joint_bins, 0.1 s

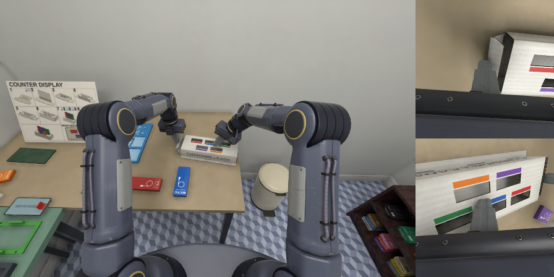R joints -16 51 -13 78 28 49 -2, 578 -18 866, 8 53 -84, 12 84 54, 0. L joints -9 53 -10 64 -8 65 -1, 603 171 854, -1 -8 -100, -13 -99 8, 0. Torso joints 453. Base. Head 2 47. Camera 51 3 1466, 68 2 -73, 3 -100 0

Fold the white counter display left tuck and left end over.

128 128 128 128 128 128 128 0 122 130 124 128 123 129 133 0 128 128 128 128 128 128
